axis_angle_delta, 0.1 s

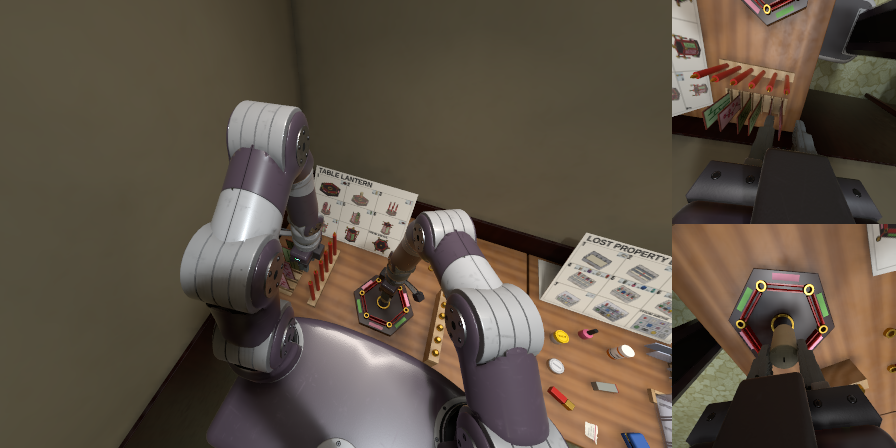R 397 -1 936, 0 0 -100, 97 -26 0, 37. L 312 253 1114, 0 8 -100, -100 0 0, 28. Base. Camera 7 31 1820, 54 23 -81, 39 -92 0

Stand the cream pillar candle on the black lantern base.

right position: 0.2 -0.1 -0.1; rotation: 0.40 0.84 -0.37 0.1; gripper: 2.7
left position: 0.2 -0.1 -0.1; rotation: 0.45 0.89 -0.09 0.2
base: 0.0 0.0 0.0
